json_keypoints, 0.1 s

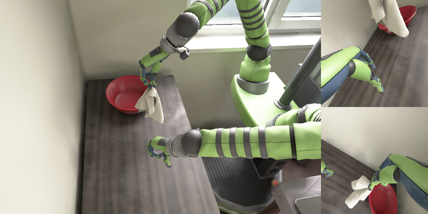R 676 39 1125, 0 0 -100, 100 0 0, 0, tips 17 31 146, 16 47 144, 6 36 68. L 665 247 923, 0 0 -100, -71 70 0, 37, tips 16 -4 146, 15 -79 144, 7 -33 82. Camera 802 678 1703, -18 -66 -73, -98 18 7
{"right": {"points": [676.7, 39.7, 1244.7, 666.3, 39.2, 1124.7, 686.3, 39.1, 1124.7], "thumb": [16.6, 31.0, 146.1], "index": [16.2, 46.7, 144.2], "middle": [6.5, 35.8, 68.0]}, "left": {"points": [665.2, 247.0, 1042.8, 644.6, 267.1, 922.9, 685.3, 227.2, 922.7], "thumb": [16.1, -3.9, 145.9], "index": [15.0, -78.8, 144.1], "middle": [6.6, -32.9, 82.0]}}

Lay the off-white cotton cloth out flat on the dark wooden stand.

{"right": {"points": [667.8, 63.8, 1224.7, 657.6, 63.6, 1104.8, 677.6, 63.5, 1104.7], "thumb": [15.9, 48.0, 144.4], "index": [18.0, 30.1, 136.0], "middle": [6.8, 36.2, 66.1]}, "left": {"points": [665.3, 247.0, 1042.8, 644.5, 267.3, 922.9, 685.6, 226.9, 922.7], "thumb": [15.5, -3.0, 144.9], "index": [15.0, -78.9, 144.1], "middle": [6.9, -33.1, 81.4]}}
